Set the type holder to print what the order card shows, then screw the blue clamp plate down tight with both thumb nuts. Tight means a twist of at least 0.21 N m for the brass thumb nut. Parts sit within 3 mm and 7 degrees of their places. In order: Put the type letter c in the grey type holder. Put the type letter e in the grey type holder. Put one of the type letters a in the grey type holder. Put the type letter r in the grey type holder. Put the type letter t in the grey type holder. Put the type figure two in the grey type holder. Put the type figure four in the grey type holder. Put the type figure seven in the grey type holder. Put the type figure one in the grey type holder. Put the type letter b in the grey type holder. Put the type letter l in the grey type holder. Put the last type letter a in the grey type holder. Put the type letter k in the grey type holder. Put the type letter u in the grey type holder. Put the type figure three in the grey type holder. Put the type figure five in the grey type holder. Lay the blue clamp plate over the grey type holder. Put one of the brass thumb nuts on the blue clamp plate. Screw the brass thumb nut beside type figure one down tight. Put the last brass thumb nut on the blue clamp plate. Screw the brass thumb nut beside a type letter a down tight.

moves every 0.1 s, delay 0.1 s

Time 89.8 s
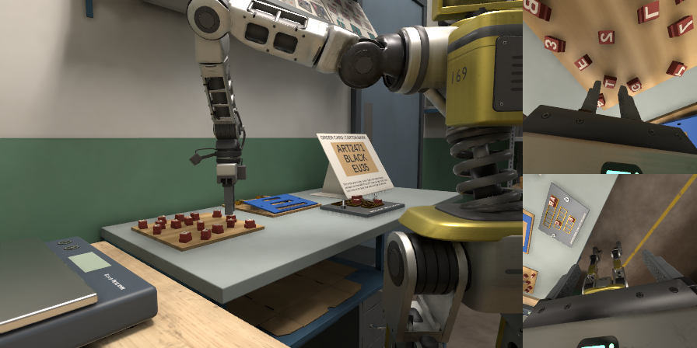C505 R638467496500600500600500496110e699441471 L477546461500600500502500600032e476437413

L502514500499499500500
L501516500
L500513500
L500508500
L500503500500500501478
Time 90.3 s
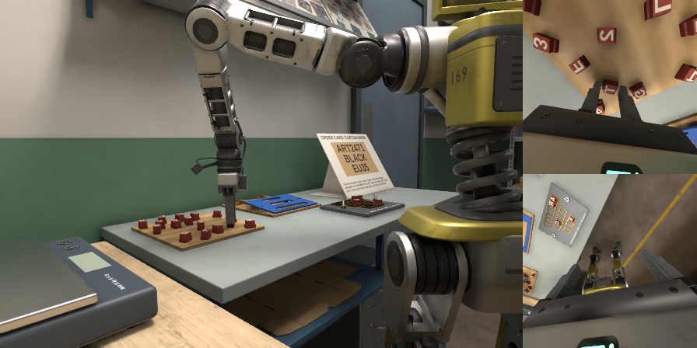C505 R638467496500600500600500496110e699441471 L477552461500600500502500600032e475441415

L500500500
hold
hold
L500498500
L500489500
L502479501500501500500
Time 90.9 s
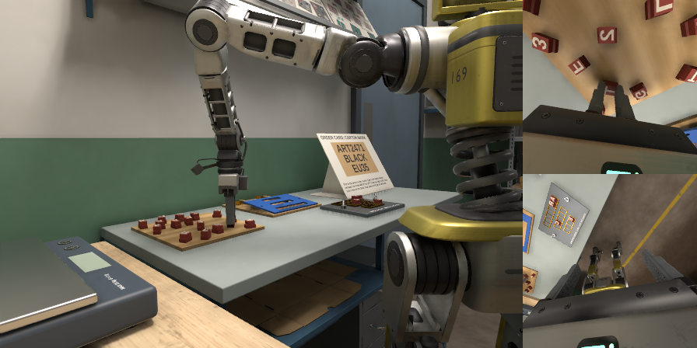C505 R638467496500600500600500496110e699441471 L477552461500600499501501600019e475442416

L509478507500506500500
L519482515500513499500
L533487526500523499500
L545490535500532500500
L551494539500536500500
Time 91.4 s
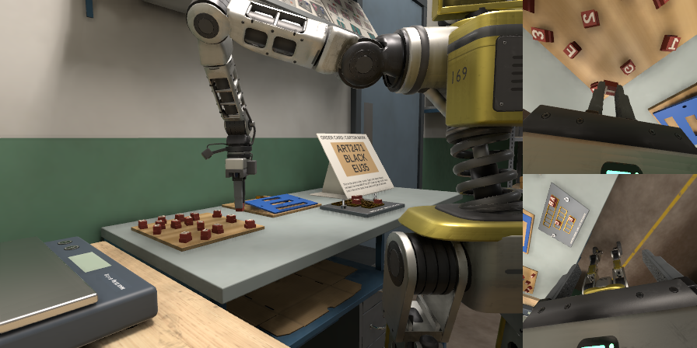C505 R638467496500600500600500496110e699441471 L486542468500600500522500598019e475440415

L553497540500536500500
L553499541500536500500
L553499541500537500500e513583539
L553499541500537500500
L554500541500537500500
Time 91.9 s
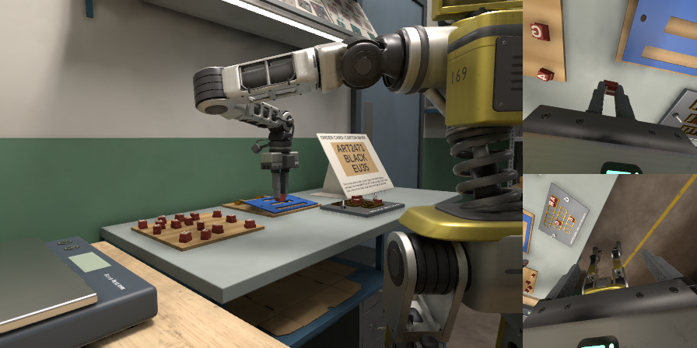C505 R638467496500600500600500496110e699441471 L515540489500600499579501561019e475476430

L554501540500537500500
L554501540501537499500
L555501540501537499500
L554502541500537500500
L554502541500537500500
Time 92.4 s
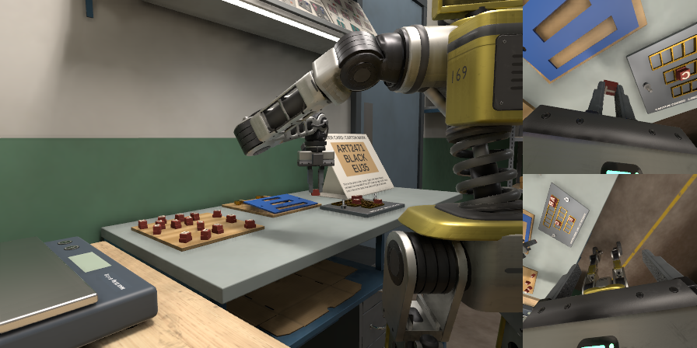C505 R638467496500600500600500496110e699441471 L544540511500600499600500495019e497496459

L554503540501537499500
L551504538501536499500
L546504535501532499500
L535504527501524499500
L522504517501515499500
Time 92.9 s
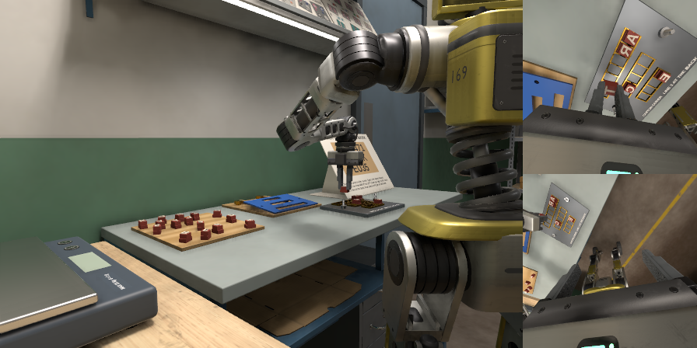C505 R638467496500600500600500496110e699441471 L572542532499600499575500434019e525493480

L510503508500507499500
hold
L500501500500500500500
hold
hold
hold
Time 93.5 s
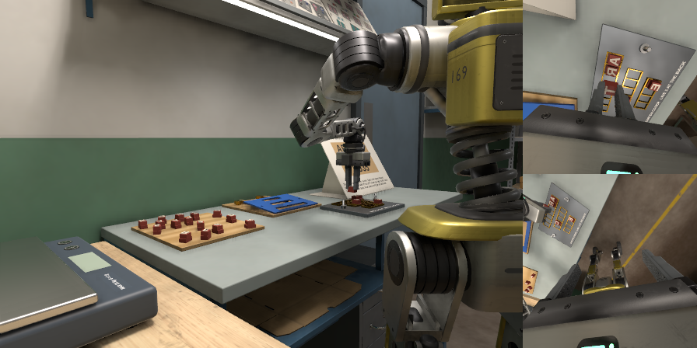C505 R638467496500600500600500496110e699441471 L579543537500600500564500424019e532491483

hold
L499501499
hold
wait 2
L500507501
L500515501501500500500
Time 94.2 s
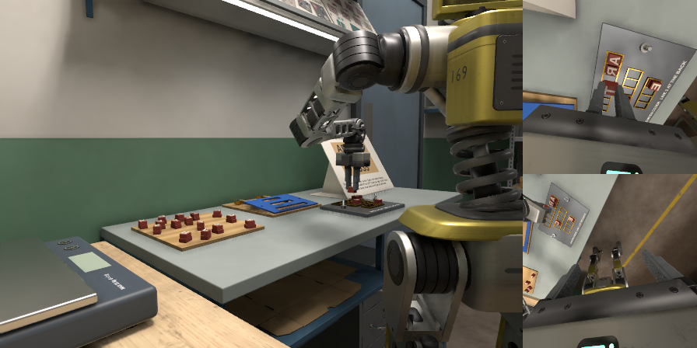C505 R638467496500600500600500496110e699441471 L578543537500600500565500424019e531491482

L500517501
L500514501
L501511500
L500508500
L500505500
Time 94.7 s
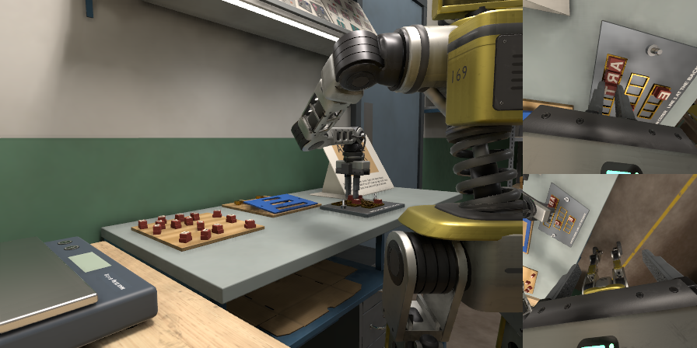C505 R638467496500600500600500496110e699441471 L578550537499600500565501424019e532494482

hold
hold
L501500500500500499515
L501500500500500499513
hold
hold
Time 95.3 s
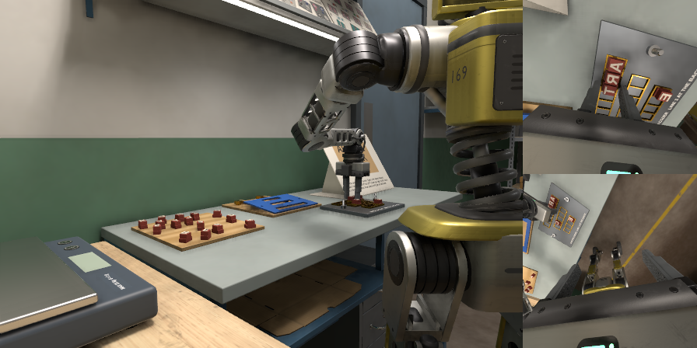C505 R638467496500600500600500496110e699441471 L579551537500600500565500424032e532494481

L499498500
L499489500
L499481499500499500500
L492483494500495501500
L481489488500488500500
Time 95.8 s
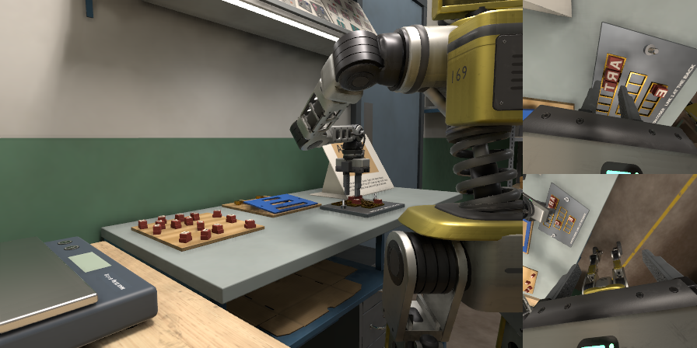C505 R638467496500600500600500496110e699441471 L578547537500600501565500424032e531493482

L468493478499479500500
L457494470499472500500e455511475
L451494466500469500500e452511468
L448495465500467500500
L448497464499466500500
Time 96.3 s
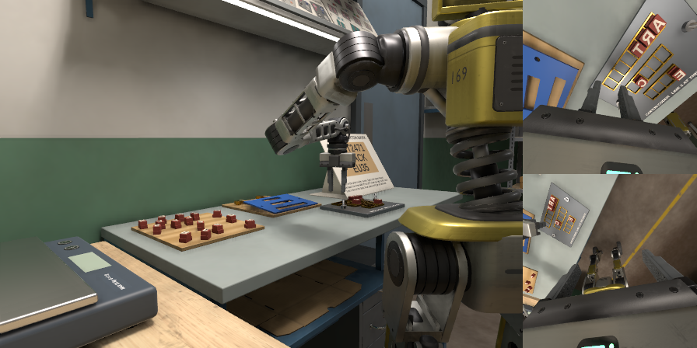C505 R638467496500600500600500496110e699441471 L560542524500600501590500456032e511497471

L448498464499466499500
L448498465499466499500
L448499465499467500500
L448499464499467500500
L448500464499467500500
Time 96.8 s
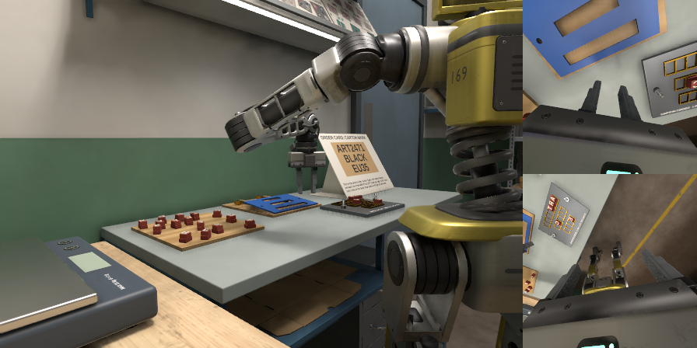C505 R638467496500600500600500496110e699441471 L531541505500600501598500519032e487492448

L449500465500467500500
L449501465500466500500
L449501465499467500500
L448501465499467500500
L448502465500467500500e504433480
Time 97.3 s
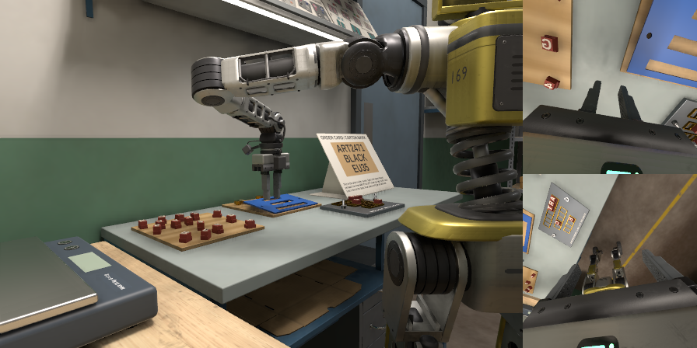C505 R638467496500600500600500496110e699441471 L503541486500600500568500573032e472464424

L448502465500467500500e508448483
L447503465500467500500e508464484
L448504465500467500500
L451505466500468500500
L455506469499471501500
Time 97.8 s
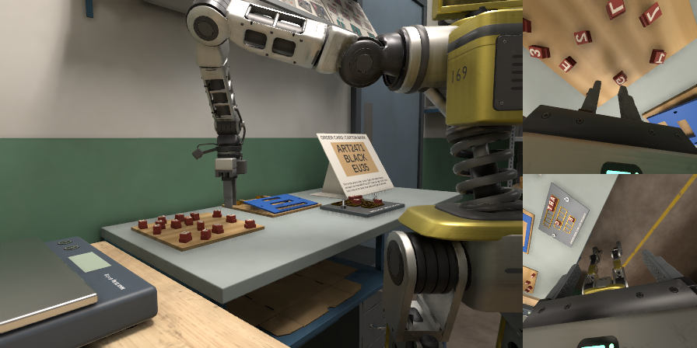C505 R638467496500600500600500496110e699441471 L474543467501600501511499599032e476438415

L466506477499479501500
L479506485500487500500
L490503493500494500500
L497501498
hold
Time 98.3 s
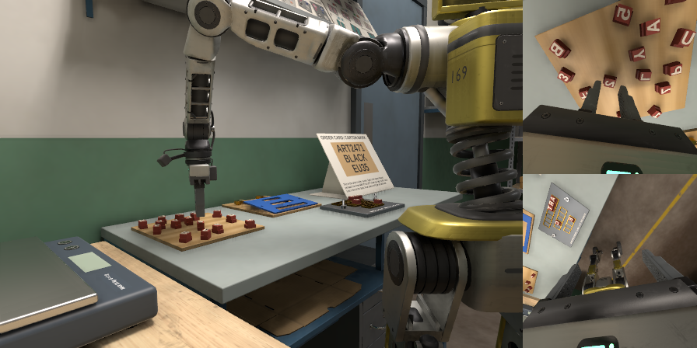C505 R638467496500600500600500496110e699441471 L458546456500600501476500597032e476436412

hold
L501507500
L502514500
L501516501
L500514501
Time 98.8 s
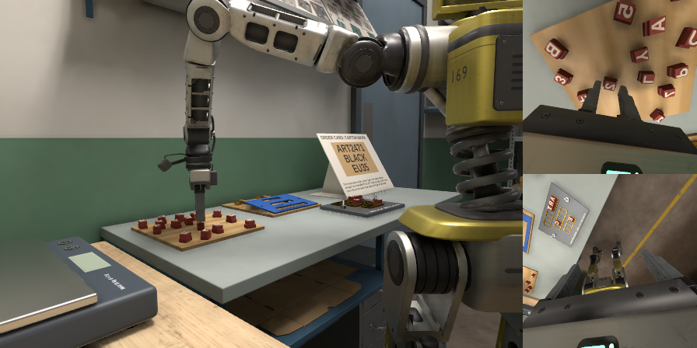C505 R638467496500600500600500496110e699441471 L458549456500600500476500597032e476438414

L500508500
L500502499500500500478
L500500500
hold
hold
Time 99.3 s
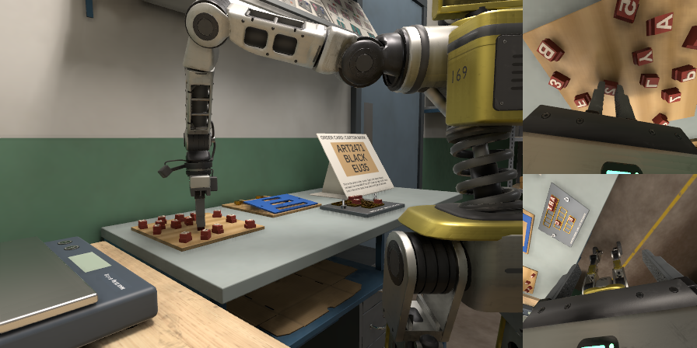C505 R638467496500600500600500496110e699441471 L458552456500600500476500597019e475441415

L500498500
L500489500
L502479501500501500500
L509478506500506500500
L520482513499513500500
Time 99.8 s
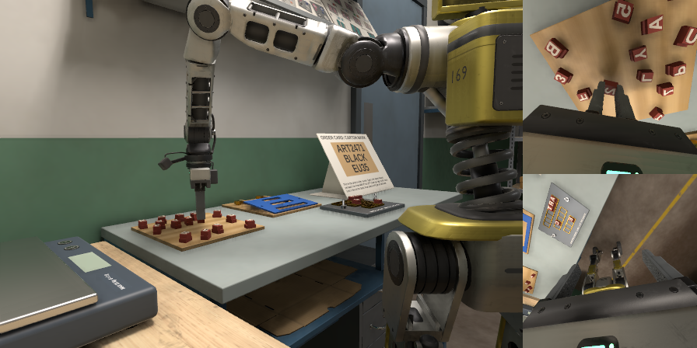C505 R638467496500600500600500496110e699441471 L459546457500600500478500598019e476437413

L534487524499523500500
L546490531500531500500
L553494536500535500500
L555497537500536499500e491530513
L554499538500536499500e489546514
